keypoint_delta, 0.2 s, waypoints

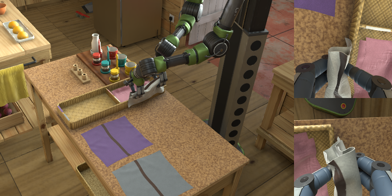R 105 1096 1530, 9 98 -15, 60 -17 -78, 0, tips 0 -4 142, 12 7 144, -12 6 145. L -22 1096 1430, -6 100 6, -61 -9 79, 0, tips 0 3 141, 12 -6 144, -12 -8 145. Base. Camera 1183, 2 61 79, 100 -3 0

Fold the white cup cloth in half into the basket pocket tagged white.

R487512519499500500498500500t500512494i500489495m500489495 L483511522501501499500500498t500489494i500510495m500512495 B500500500
